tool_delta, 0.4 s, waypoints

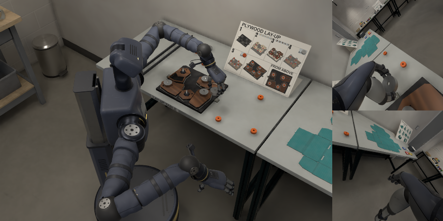R 141 1195 719, 0 100 0, 100 0 8, 96, tips 15 -12 123, 21 106 124, 4 106 125, -13 107 122, -28 104 102. L 205 1237 1331, 1 100 0, -66 0 75, 43, tips 15 -16 125, 24 -73 125, 6 -73 126, -10 -41 57, -21 -41 51. Base. Camera 1351, -3 72 69, 100 4 0

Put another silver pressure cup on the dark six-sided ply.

R500500500500500500500t500500500i500500500r500500500 L547606501499501516485t502482497i499509498m500510497r499497498l500500500 B500500500
